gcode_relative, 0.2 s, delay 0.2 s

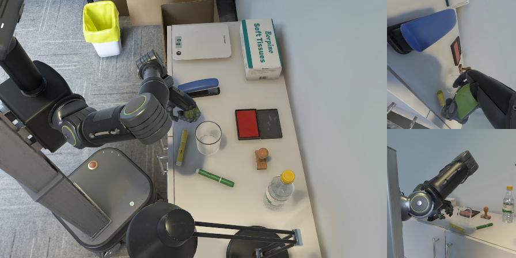R 315 -285 847, -52 -35 -78, 56 -83 0, 20, tips 18 26 98, 20 74 97, 6 50 71, -12 46 63, -26 44 58. Camera -38 -692 1793, 33 34 -88, 68 -74 -3

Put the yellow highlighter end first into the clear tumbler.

G91 G1 X-4.0 Y-3.4 Z-16.1 A-0.4 B0.3 C0.0 S20.1
